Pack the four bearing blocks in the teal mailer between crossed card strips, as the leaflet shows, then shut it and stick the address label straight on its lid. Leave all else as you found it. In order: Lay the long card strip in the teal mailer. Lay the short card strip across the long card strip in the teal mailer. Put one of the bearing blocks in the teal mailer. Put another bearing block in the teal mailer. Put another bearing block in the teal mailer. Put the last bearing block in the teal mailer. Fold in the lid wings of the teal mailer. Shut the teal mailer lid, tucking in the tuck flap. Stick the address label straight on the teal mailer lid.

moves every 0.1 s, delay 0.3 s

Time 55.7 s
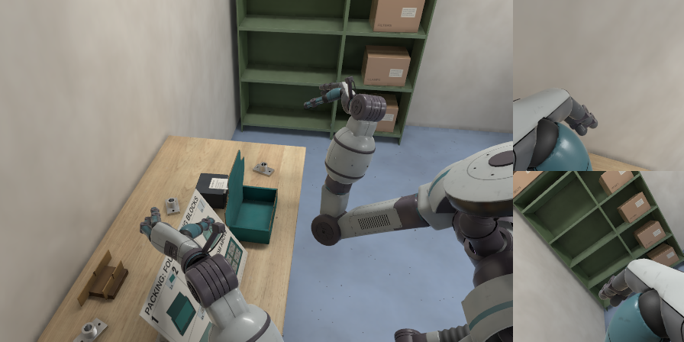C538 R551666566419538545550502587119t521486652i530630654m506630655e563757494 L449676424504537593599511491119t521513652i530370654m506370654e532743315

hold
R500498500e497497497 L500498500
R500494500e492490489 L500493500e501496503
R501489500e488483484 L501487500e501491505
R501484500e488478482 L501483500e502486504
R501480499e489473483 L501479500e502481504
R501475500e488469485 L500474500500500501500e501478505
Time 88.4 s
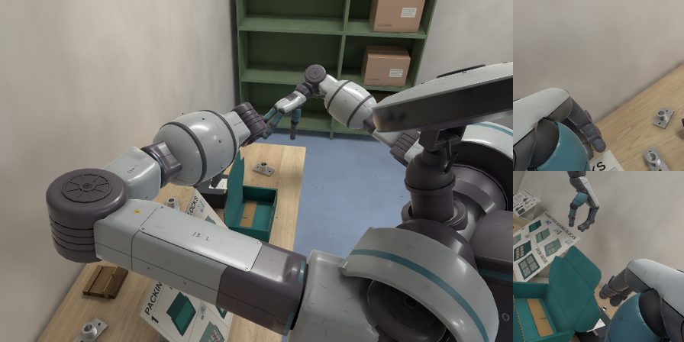C538 R518700555474592471423462449119t521486652i530630654m506630654e625686511 L458677464494600501598506479028t521466653i529418654m505418655e433609358

L452518493492499501500e496510493
R500500500500499500500 L454524492492499501500e496517496
L456528492492499501500
L459530492492499501500
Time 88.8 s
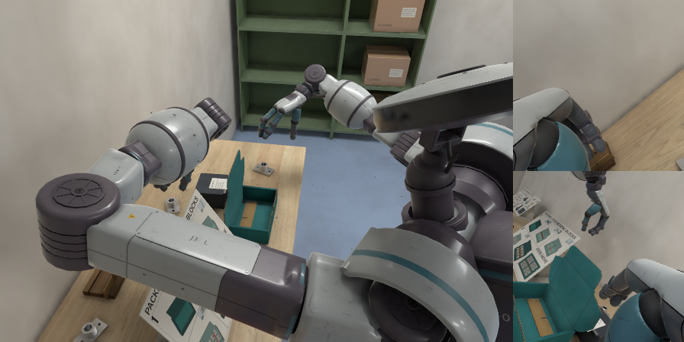C538 R518699554474592472423463449119t521486652i530630654m506630654e625686511 L436679461494599488598503480028t521466653i529418654m505418655e431608353

L461533491492499501500
L462536490493499501500
L464536490495500501500e499515501
L465538490497500501500e499514499
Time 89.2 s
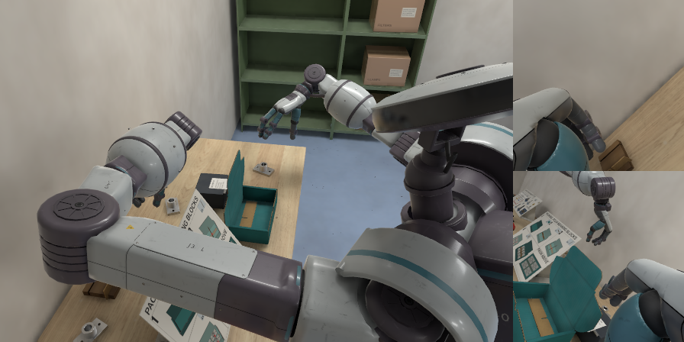C538 R518699554474592471423463448119t521486652i530630654m506630654e625686511 L414693456495596473598500482028t521466653i529418654m505418655e430617353

L466538490499500501500
R500501500 L469541488
L472541488
L479539489e498519495
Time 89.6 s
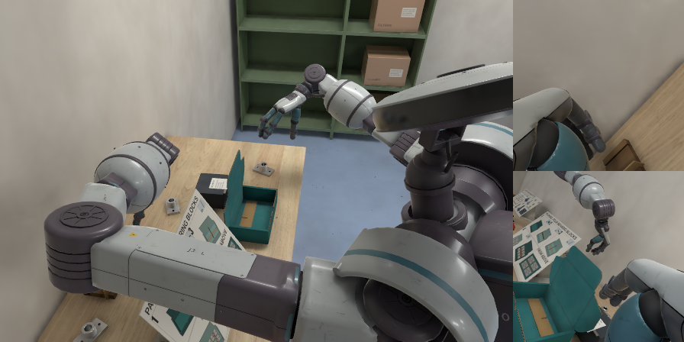C538 R518699555474592471423463448119t521486652i530630654m506630654e625686511 L399709451495594467598499482028t521466653i529418654m505418655e429624353

L487535491e499515497
L494520496
L499506499
hold
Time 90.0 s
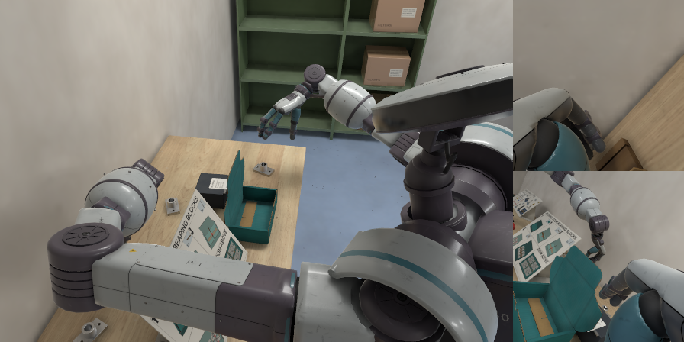C538 R518700554475592471423463448119t521486652i530630654m506630654e625686511 L389726446495594467598499482028t521466653i529418654m505418655e429633351

hold
hold
hold
hold
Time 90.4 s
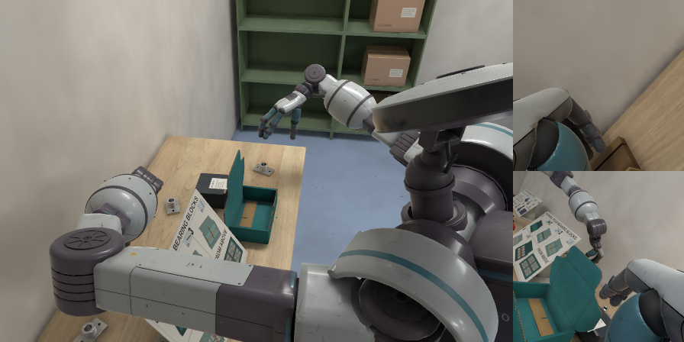C538 R518699555474592471423463448119t521486652i530630654m506630654e625686511 L389727445494594468598500482028t521466653i529418654m505418655e429633350

hold
R500500500
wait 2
Rm500499500
Ri497500500m500482500
Ri494500500m501443481
Ri493500499m502433457
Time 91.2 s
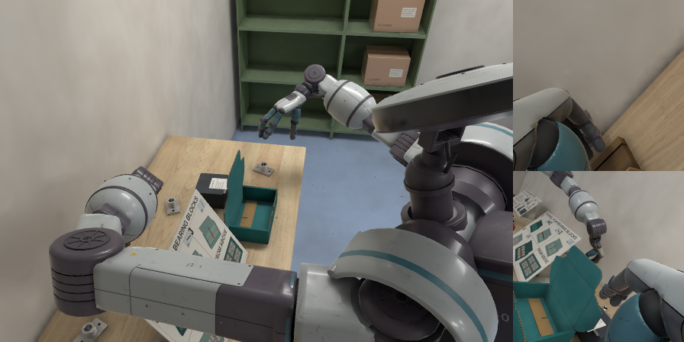C538 R518700555474592471423463448119t521486652i530630654m506630654e624686511 L389727445494594468598500482028t521466653i529418654m505418655e429633350

Ri494500499m502448443
Rm502478457
Ri499500500
hold
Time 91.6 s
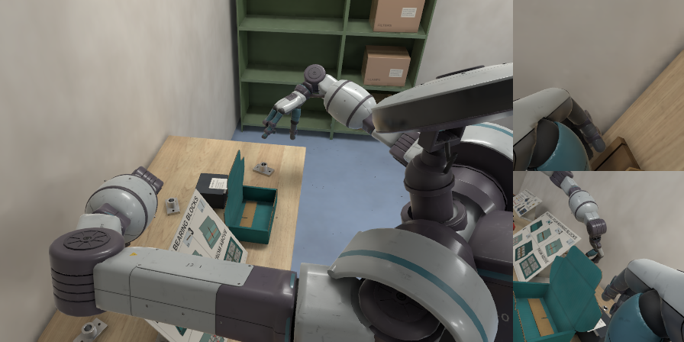C538 R518700555474592471423463448088t521486652i523629653m507561614e624686511 L389727446494594468598500482028t521466653i529418654m505418655e429633350

hold
Rm500500499
hold
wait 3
Rt500502501i500492502 L509487501501499498500
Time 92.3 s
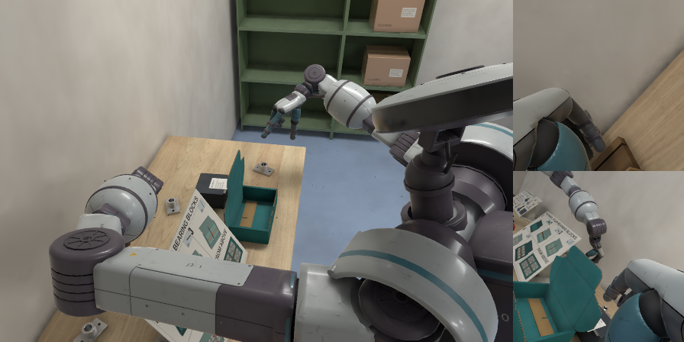C538 R518700555474592471423463448085t521486652i522629653m508554593e624686511 L389727446494594468598500482028t521466653i529418654m505418655e429633350

R499501499t500505501i500488502 L519474501503498495500
R497502493503499500500t500508501i500486501 L526464501505497494500e497482488
R495504487505497500500t500511501i500488500 L531462500505496493500
R493505484506496500500t500512501i500490500 L533459501505496493500
R492507485506496500500i500490500 L534461501505495492500
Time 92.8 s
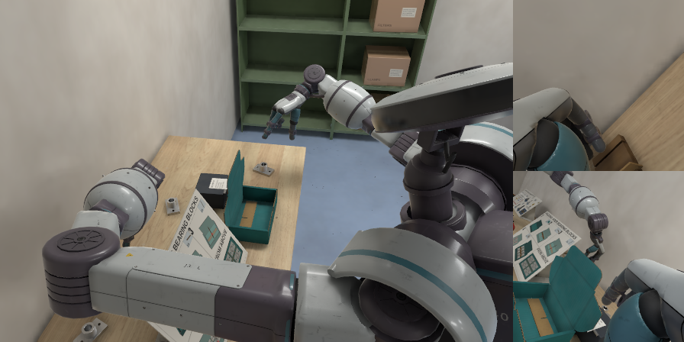C538 R518700554474592472423463448078t522489652i522620655m508554593e624686511 L394720446499596471599496484028t521466653i529417654m505418655e428631348

R492508485507496501500t500505498i500489500 L534461502505495492500e499483491
R492508484507496501500t500506499i500489500 L535461502505496492500e500482492
R493509482507495501500t500508500i500489500 L536461501505496493500e500485492
R493508482508495501500t499510500i500489500 L537462500505496493500e500487492
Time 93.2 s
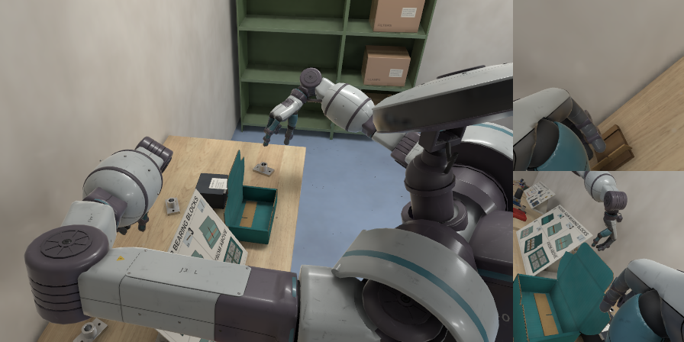C538 R515702548475595479426468441058t522502654i522606655m508554593e626688510 L409703447510597480599488489028t521466653i529417654m505418655e427624342

R492509483508495501500t500511500i501490500 L538465500505496492500e500489493
R492508484507495502500t500511500i500495500 L539465501506496492500e500489494
R492510484507495502500t500511500i500497500 L542470500506496493500e500492495
R493509483507495502500t500511500 L545476499506496493500e500495496
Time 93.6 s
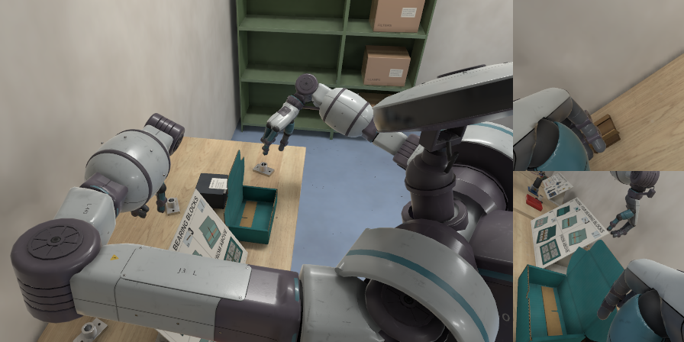C538 R512706541475596489431474432041t521511653i522592655m508554593e627690508 L425687448520597489598479493028t521466653i529417654m505418655e427617338

R493507483507496502500t500499500i500498500 L548484499506496493500e500498498
R493510482507496502500t500504499i501492499m500500498 L551496497506496493500e500503500
R492510483507495502500t500501500i500499500m500500501 L552505496506496493500e499508500
R492509484507495502500t500505500m500500501 L552508496506496493500e499511501
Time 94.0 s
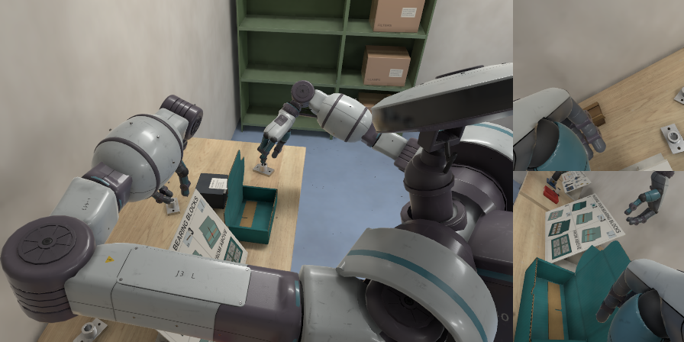C538 R508711533472596498438481424026t521524653i522588655m508554593e629693506 L447674449530595501595470497028t521466653i529417654m505418655e427614336

R493511483507495502500t500500501m500500501 L551513496506496493500e499514503
R493509484507495503500t500505499i500495499m500500498 L551514496507496493500e499514504
R493510483507495503500t500501500i500501500m500500499 L550516495507496493500e499516505
R493509483507495502500t500503500m500500501 L549517495507496493500e500517507
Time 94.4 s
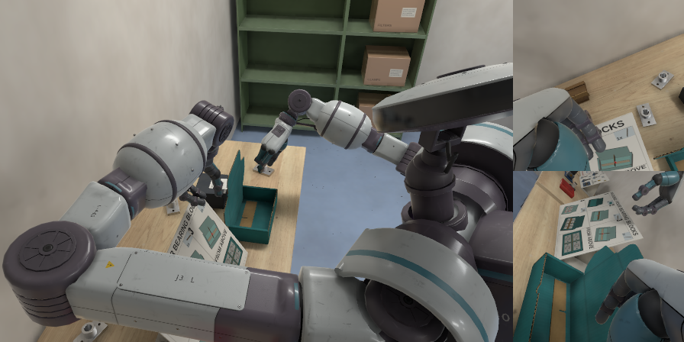C538 R504715526469595507445488418024t522526653i522587655m508554593e630696504 L470677448538592513593462499028t521466653i529417654m505418655e427618336

R493508483507496503500m500500501 L549518495507497494500
R493510483507496503500t500501500 L547520495506497494500
R494511483507495503500 L541520496505497495500
R493510484507495503500 L531519497505497496500
